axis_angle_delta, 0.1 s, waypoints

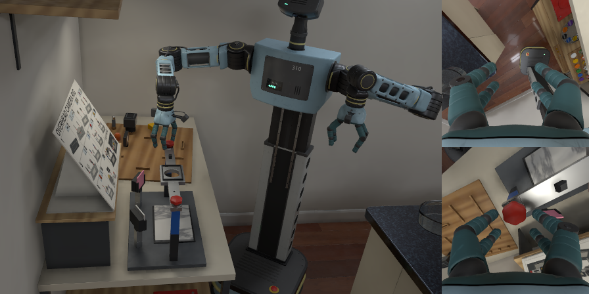R 468 -322 256, 0 0 -100, 99 15 0, 52, tips 19 -34 131, 19 34 131, -19 34 131, -19 -34 131. L 361 300 400, 0 0 -100, 0 -100 0, 60, tips 19 38 131, 19 -38 131, -19 -37 131, -19 38 131. Base. Camera 1647 449 978, -81 -37 -46, -45 89 9

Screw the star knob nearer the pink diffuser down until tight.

right position: -0.1 0.1 -0.1; rotation: 0.12 0.28 -0.95 1.0; gripper: 3.5; thumb: 0.0 0.7 -0.1; index: 0.0 -0.8 -0.1; middle: 0.0 -0.8 -0.1; ring: 0.0 0.8 -0.1
left position: 0.0 0.0 0.0; gripper: 6.0; thumb: 0.0 0.0 0.0; index: 0.0 0.1 0.0; middle: 0.0 0.0 0.0; ring: 0.0 0.0 0.0
base: 0.0 0.0 0.0
